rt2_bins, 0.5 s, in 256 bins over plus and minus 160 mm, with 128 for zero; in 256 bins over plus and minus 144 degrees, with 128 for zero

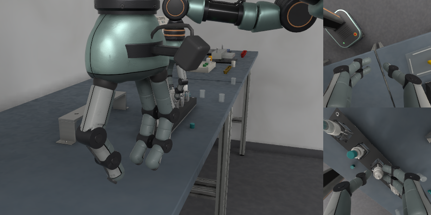R 387 -291 933, 0 0 -100, 55 -84 1, 24, tips 0 -21 146, 12 20 146, -12 20 147. L 421 333 1013, 0 0 -100, 60 80 0, 26, tips 0 22 146, 12 -21 146, -12 -21 147. Base. Camera 374 656 1164, 5 -96 -28, -100 -5 0

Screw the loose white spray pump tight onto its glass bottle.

0 128 126 128 128 128 183 206 128 128 128 128 128 128 128 128 128 128 128 128 128 128 128 202 128 128 128 128 128 128 128 128 128 128 128 128
